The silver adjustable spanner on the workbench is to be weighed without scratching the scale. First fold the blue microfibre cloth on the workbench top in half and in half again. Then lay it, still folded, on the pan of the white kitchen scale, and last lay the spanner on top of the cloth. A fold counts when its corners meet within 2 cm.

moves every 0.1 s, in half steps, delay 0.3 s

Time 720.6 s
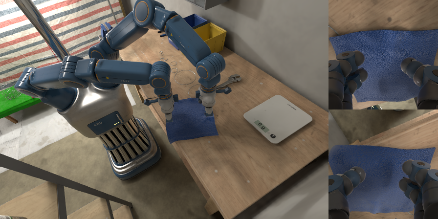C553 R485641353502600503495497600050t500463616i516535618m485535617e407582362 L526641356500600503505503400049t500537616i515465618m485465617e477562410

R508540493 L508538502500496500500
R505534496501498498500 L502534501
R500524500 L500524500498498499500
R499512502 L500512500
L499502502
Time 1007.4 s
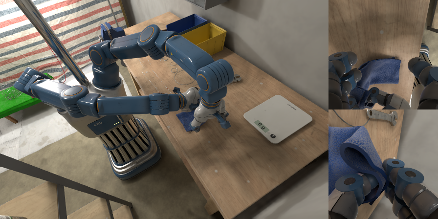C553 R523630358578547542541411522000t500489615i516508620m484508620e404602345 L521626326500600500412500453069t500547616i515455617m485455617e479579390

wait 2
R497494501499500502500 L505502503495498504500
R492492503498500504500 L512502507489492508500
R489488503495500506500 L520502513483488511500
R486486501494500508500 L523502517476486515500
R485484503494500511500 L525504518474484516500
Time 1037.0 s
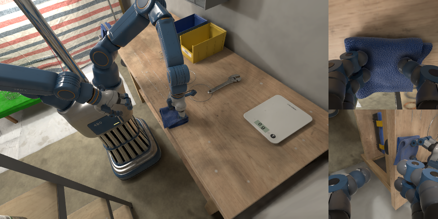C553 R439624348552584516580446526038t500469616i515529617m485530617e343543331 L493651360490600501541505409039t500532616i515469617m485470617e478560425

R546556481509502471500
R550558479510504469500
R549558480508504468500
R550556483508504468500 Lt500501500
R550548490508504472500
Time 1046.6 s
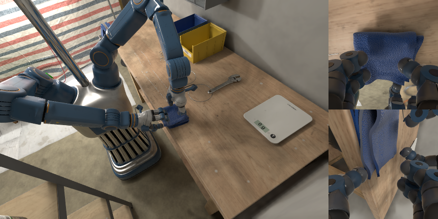C553 R475648343584551520550414512044t500466616i515533617m485533617e371570321 L494643360490600501541505409040t500532616i515470617m485470617e475556426

R490512497
hold
R500500500
hold
R502500501501500503500t500497500i500503500m500503500 L502500501499500502500
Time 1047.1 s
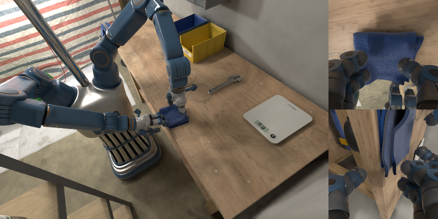C553 R472652342582553520552415513045t500465616i515533617m485533617e371571320 L494643360490600501541505409040t500532616i515470617m485470617e475556426

R506498501498500508500t500492500i500508500m500508500 L513496505495500504500
R512498502497502514500t500493500i500507500m500507500 L528492508492500507500
R519498503496504520500 L539488512488500510500
R520498504494504524500 L545486513486500513500
R521496502493504526500 L549486514485500515500
R521498502495504527500 L547486514486500513500
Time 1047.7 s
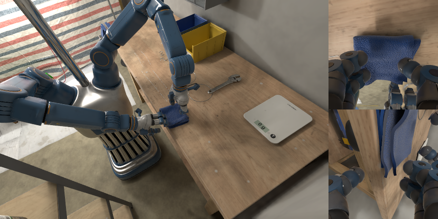C553 R474652342578560518559420513056t500460616i515539617m485539617e375568324 L498642361486599496540502409040t500532616i515470617m485470617e477558429

R524498506495502522500 L536490510488500510500
R526500507495502518500 L522494505493500505500
R521498507498502512500 L510496503496498503500
R516494508498500508500
R509490505 L498500499500500500500
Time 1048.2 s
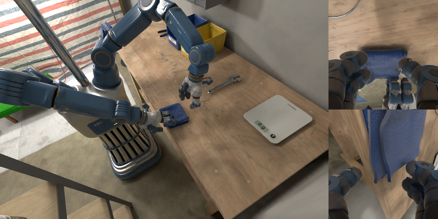C553 R480652343563577513575436515059t500458616i515540617m485540617e383566333 L510639364475596485541496409040t500532616i515470617m485470617e480565433

R502488501
R500486500 L500500500
R500486500
R502486501501500498500
R500486500502500496500
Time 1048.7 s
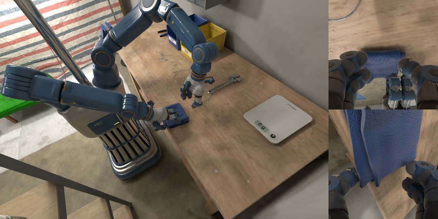C553 R483650344559580512578440516059t500458616i515540617m485540617e385566335 L510638364475595484541495409040t500532616i515470617m485470617e480565433

R500486500500500496500
R500486500500500496500
R501488503500500496500
R501490503502500496500
R501492503
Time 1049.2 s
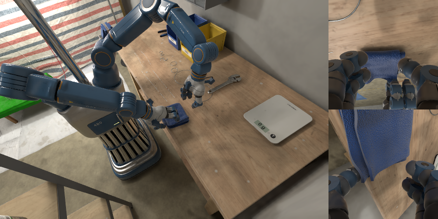C553 R484646344561578512577438515059t500458616i515540617m485540617e383564335 L510638364475595484541495409040t500532616i515470617m485470617e480565433

R500496500501500498500
hold
hold
R497502501t500503500i500497500m500497500
R496504500t500505500i500495500m500495500
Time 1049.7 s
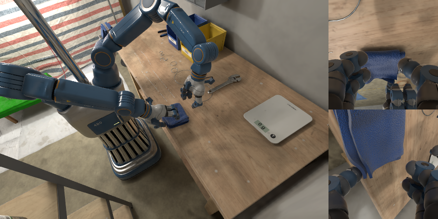C553 R484644344563577513575436515059t500458616i515540617m485540617e383564334 L510638364475595484541495409040t500532616i515470617m485470617e480565433

R496504500
R496502500t500505500i500495500m500495500
R496502500t500505500i500495500m500495500
R496504500t500505500i500495500m500495500
R496504500t500505500i500495500m500495500
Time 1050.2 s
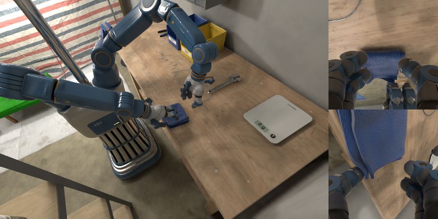C553 R483645344563577513575436515052t500462616i515537617m485537617e382564334 L510638364475595484541495409040t500532616i515470617m485470617e480565433

R496504500t500505500i500495500m500495500
R496502500t500505500i500495500m500495500
R494502499t500505500i500495500m500495500
R495504497t500505500i500495500m500495500
R496504498t500505500i500495500m500495500
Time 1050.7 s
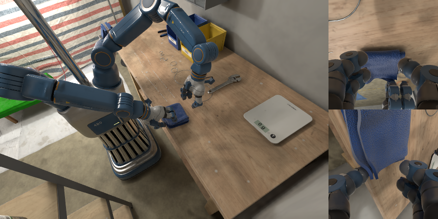C553 R482646344563577513575436515039t500469616i515530617m485530617e382564334 L510638364475595484541495409040t500532616i515470617m485470617e480565433

R496504500t500505500i500495500m500495500
R496504500t500505500i500495500m500495500
R496502500t500505500i500495500m500495500
R496504500t500505500i500494500m500494500
R496504500t500505500i500494500m500494500
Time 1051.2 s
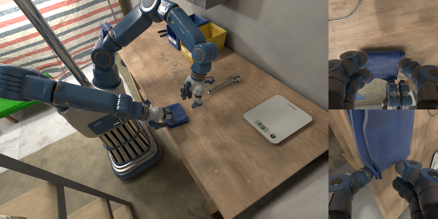C553 R481648344563577513575436515026t500476616i515524618m485524618e382564333 L510638364475595484541495409040t500532616i515470617m485470617e480565433

R496504500t500505500i500494500m500494500
R496502500t500505500i500494500m500494500
R496502500t500505500i500493502m500493502
Rt500505500i500492502m500492502
R498500499t500505500i500492500m500492500
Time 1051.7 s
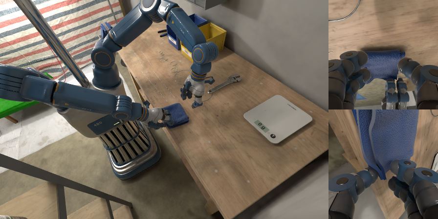C553 R480649344563577513575436515012t500482616i515517618m485517618e381564333 L510638364475595484541495409040t500532616i515470617m485470617e480565433

Rt500505500i500492498m500492498
Rt500506500
Rt500506500
Rt500506499
Rt500506499
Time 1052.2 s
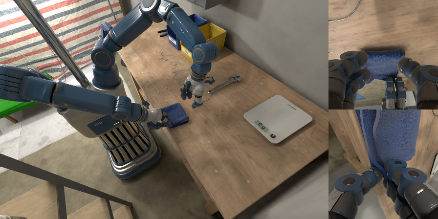C553 R479649343563577513575436515000t500488616i515509620m485509620e381564333 L510638364475595484541495409040t500532616i515470617m485470617e480565433

hold
Rt500502498i499500500
Rt500505497i499497499m500499500
Rt500509494i499493497m500496498
Rt500513492i499489495m500492496
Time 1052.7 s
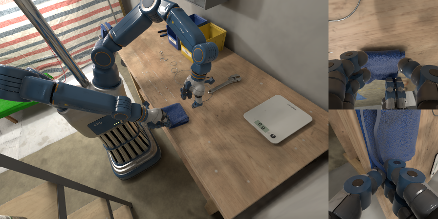C553 R479649343563577513575436515000t500493617i516510620m485507619e381564333 L510638364475595484541495409040t500532616i515470617m485470617e480565433

Rt500513491i499488494
Rm500493496
Ri499488494m500492496
Rt500512492
R499498502
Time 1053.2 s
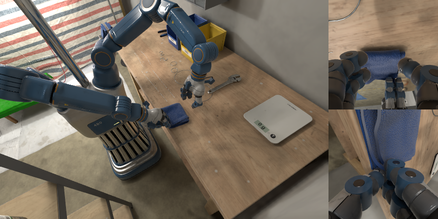C553 R479649343563577513575436515000t500495616i516509620m484505618e381564333 L510638364475595484541495409040t500532616i515470617m485470617e480565433

R499494502
R500492500
R500490500
R500490500i498488494m502495497
R500488500
R499486502
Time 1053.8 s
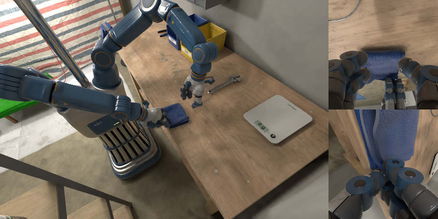C553 R479648343563577513575436515000t500496616i517509620m483503617e381563333 L510638364475595484541495409040t500532616i515470617m485470617e480565433

hold
hold
hold
hold
hold
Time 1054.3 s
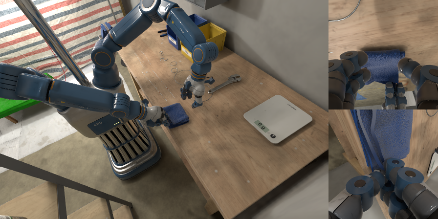C553 R479645344563577513575436515000t500496616i517509620m482502617e380562333 L510638364475595484541495409040t500532616i515470617m485470617e480565433

R495494497500500496500
R488492493500498491500
R484490492502498488500
R482490491503498486500
R481492490503498486500
R480494492503498486500
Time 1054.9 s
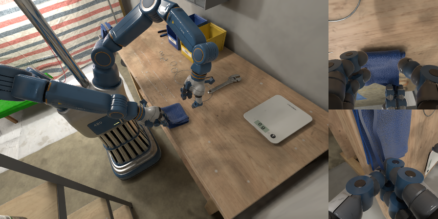C553 R477644342567573514571431515000t500496616i517509620m482502617e376561331 L510638364475595484541495409040t500532616i515470617m485470617e480565433

R480498492504498484500
R480502492504496484500
R480506492503496486500
R480508492503498486500
R483508493502498488500
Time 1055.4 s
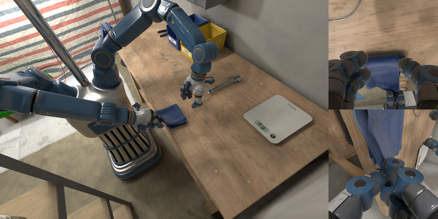C553 R472643340576562518561422514000t500496616i517509620m482502617e368564323 L510638364475595484541495409040t500532616i515470617m485470617e480565433

R487506495503498490500
R490504497
hold
R500498500
hold
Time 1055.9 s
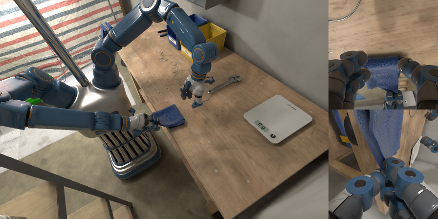C553 R467645338582554520553416513000t500496615i517509620m482502617e362569317 L510638364475595484541495409040t500532616i515470617m485470617e480565433

hold
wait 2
R496506500500498496500
R492512498502498492500
R490514497503498490500
R489514499504498488500
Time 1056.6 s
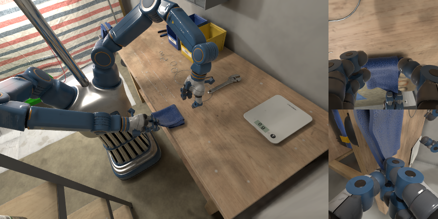C553 R468645338582554520552416513000t500496615i517509620m482502617e362570316 L510638364475595484541495409040t500532616i515470617m485470617e480565433

R489516499504498488500
R490516497503498490500
R491514495501498489500
R492510498502498492500
R496504500503500495500
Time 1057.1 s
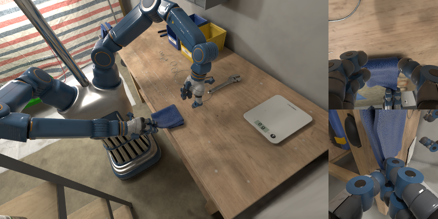C553 R465649337586545523544411512000t500497615i517509620m482502617e357580310 L510638364475595484541495409040t500532616i515470617m485470617e480565433

hold
hold
hold
hold
hold
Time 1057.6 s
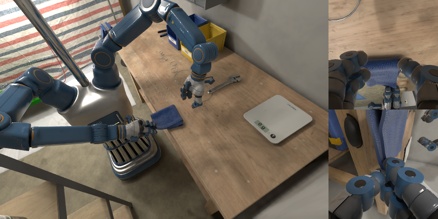C553 R464651337588540524539409510000t500497615i517509620m482502617e355584308 L510638364475595484541495409040t500532616i515470617m485470617e480565433

R499502502
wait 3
R498500499t500509494i498490495m502497499
R498502499t500496500i498503500m502510504
Rt500479503i498521501m502528504
R498502499t500463501i498532498m502537501
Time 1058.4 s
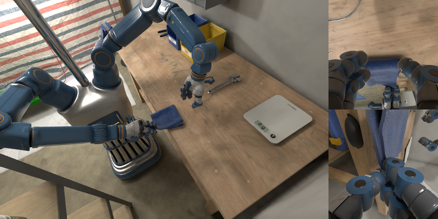C553 R464651337588540524539409510000t500497615i517509620m482502617e355584307 L510638364475595484541495409040t500532616i515470617m485470617e480565433

Rt500462500i497534496m502533500
R498502499t500473498i499524496m501522498
Ri499514497m501515498
R499502502
hold
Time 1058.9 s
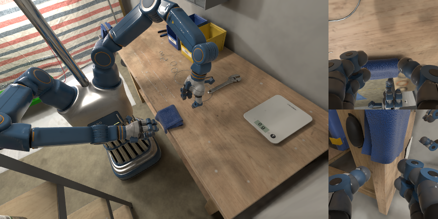C553 R463652336588540524539409510051t500462617i515537619m484534619e354585307 L510638364475595484541495409040t500532616i515470617m485470617e480565433

Ri500502500m500503499
hold
hold
hold
R498504504
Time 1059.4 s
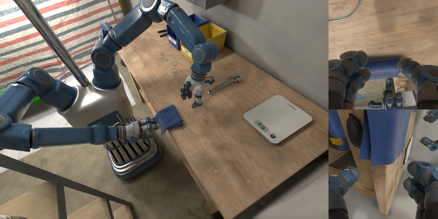C553 R463653337588540524539409510064t500456616i515543617m485543618e354585307 L510638364475595484541495409040t500532616i515470617m485470617e480565433

R495508509
R496512512497500501500
R496512512
R494512511
R494512511
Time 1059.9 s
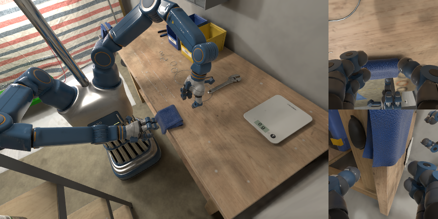C553 R463654338588541524539409511065t500456616i515543618m485543617e356584308 L510638364475595484541495409040t500532616i515470617m485470617e480565433

R494512511
R496510512
R496510512
R497510510
R497506505
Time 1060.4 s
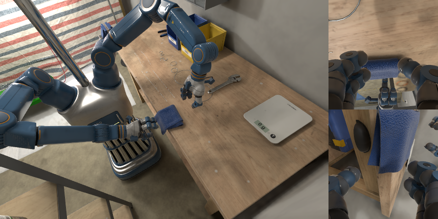C553 R461658341588541524539409511065t500456616i515543618m485543617e358584309 L510638364475595484541495409040t500532616i515470617m485470617e480565433

hold
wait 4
R500498500
hold
hold
hold
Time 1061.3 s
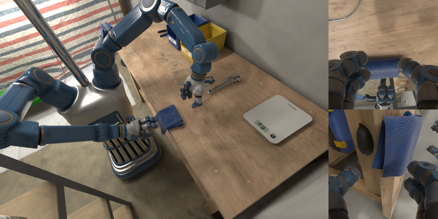C553 R461659342588541524539409511065t500456616i515543618m485543617e359585309 L510638364475595484541495409040t500532616i515470617m485470617e480565433

R505500507504498493500t500494500i500506500m500505500
R510502512506496485500t500490500i500510500m500510500
R515504515506494480500
R519504515508494477500e491572486
R525504518506496480500e501560494
R528500519504496488500e515540501
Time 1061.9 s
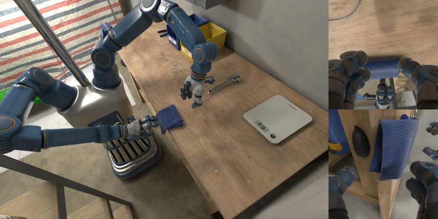C553 R463659344591532528531405509078t500449616i515550618m485550618e358594306 L510638364475595484541495409040t500532616i515470617m485470617e480565433

R528498519503498495500 Le502498501
R526496516
R522498514
R523488512
R513488509
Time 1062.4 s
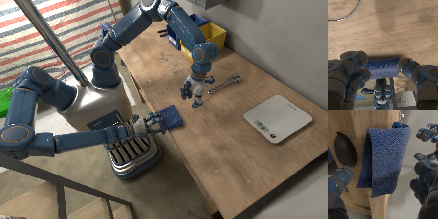C553 R470660349593522531521402506084t500446616i515553618m485553617e362604307 L510639364475595484541496409040t500532616i515470617m485470617e481565434

R507482504
R502480501
R500480500
R499482502
R497482501
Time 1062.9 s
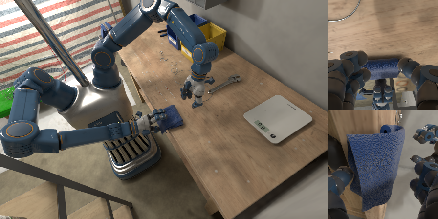C553 R474656350593522531521402507084t500446616i515553618m485553617e365600308 L510638364475595484541495409040t500532616i515470617m485470617e480565434

R498482499
R496482498
R496482498
R495482497
R494482499
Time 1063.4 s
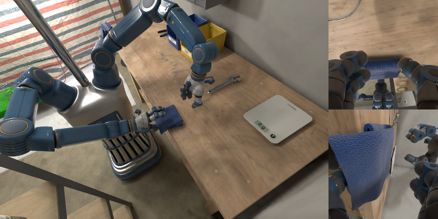C553 R473651350593522531521402506084t500446616i515553618m485553617e364596308 L510638364475595484541495409040t500532616i515470617m485470617e480565434

R496482500
R496482498
R496482498
R496482498
R498484499
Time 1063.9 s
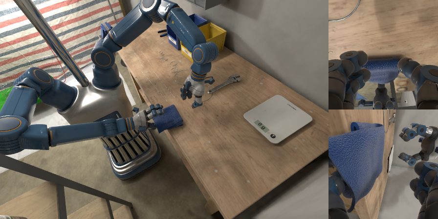C553 R472646349593522531521402506084t500446616i515553618m485553617e362592308 L510638364475595484541495409040t500532616i515470617m485470617e480565434

R499490502
hold
hold
hold
R498502499t500505500i500495500m500494500
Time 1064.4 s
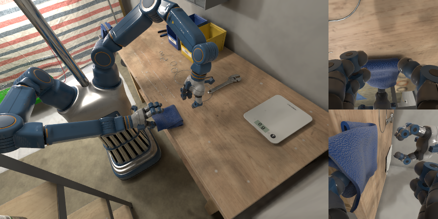C553 R472643349593522531521402507084t500446616i515553618m485553617e361590308 L510638364475595484541495409040t500532616i515470617m485470617e480565434

R496502498t500511500i500489500m500489500
R496502498499500502500t500512500i500488500m500488500
R496502498t500512500i500488500m500488500
R496504498499502502500t500512500i500488500m500488500
R495504497t500512500i500488500m500488500
R496502498t500503499i500497499m500497499
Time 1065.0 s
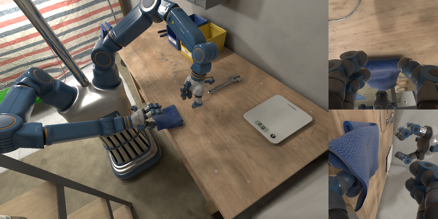C553 R471644349592523531522403507063t500456616i515542618m485542617e360590308 L510638364475595484541495409040t500532616i515470617m485470617e480565434

R496504498499500502500t500502500i500498500m500498500
R496504500t500501500i500499500m500499500
R496502500499500502500t500506498i500495499m500495499
R496502498t500502500i500498500m500498500
R496504498499500502500t500502500i500498500
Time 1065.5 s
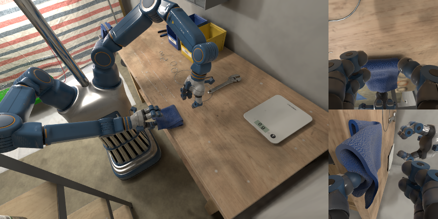C553 R470645348592524530523403507047t500464616i515535617m485534617e360589308 L510638364475595484541495409040t500532616i515470617m485470617e480565434

R496504498t500505499i500496499m500496499
R496502500499502502500t500501500i500499500m500499500
R496502500t500505499i500496499m500496499
R496502500t500498501i500500501m500500501
R496504498499500502500
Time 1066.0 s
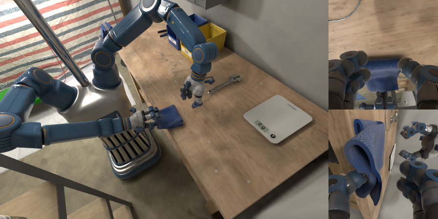C553 R469646348592526529524403508038t500470615i515530617m485531617e360588308 L510638364475595484541495409040t500532616i515470617m485470617e480565434

R496504498
hold
R498500499
hold
hold
